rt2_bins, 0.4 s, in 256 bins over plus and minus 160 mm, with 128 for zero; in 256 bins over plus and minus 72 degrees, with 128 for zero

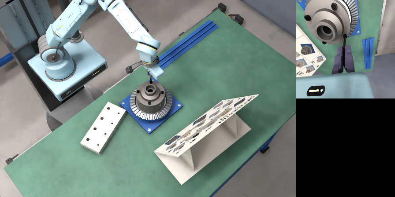R 519 236 196, 0 0 -100, -100 8 0, 5. Base. Camera 1176 -290 1453, -39 30 -87, 66 75 -4

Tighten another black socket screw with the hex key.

0 130 128 128 128 128 199 255 128 128 128
